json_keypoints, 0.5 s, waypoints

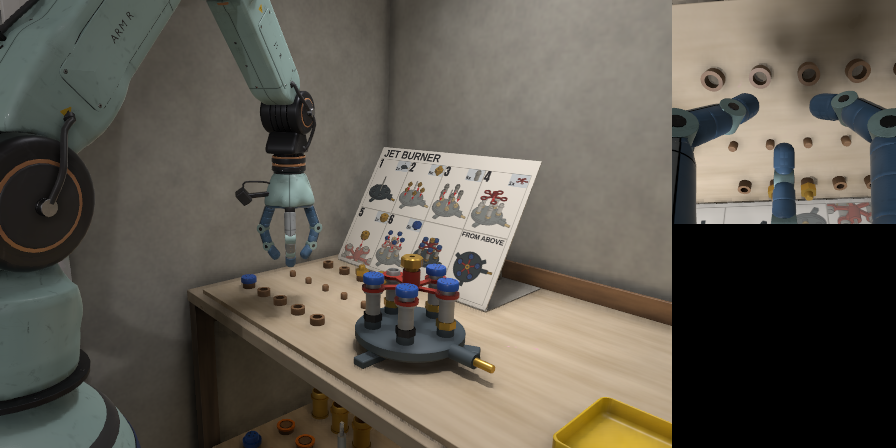R 423 197 114, 0 0 -100, 57 82 0, 44, tips 0 -30 147, 26 15 146, -26 15 147. Camera -91 -538 379, 63 74 -23, 76 -65 0
{"arm": {"points": [423.6, 197.6, 234.1, 405.2, 171.2, 114.2, 441.2, 223.6, 114.0], "thumb": [0.0, -29.7, 147.0], "index": [25.9, 15.2, 146.1], "middle": [-25.6, 14.9, 146.5]}}

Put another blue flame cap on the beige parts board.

{"arm": {"points": [428.8, 17.2, 273.4, 411.5, -10.5, 153.6, 442.8, 44.8, 153.2], "thumb": [0.0, -30.1, 147.1], "index": [25.2, 14.8, 146.2], "middle": [-26.1, 14.7, 146.6]}}
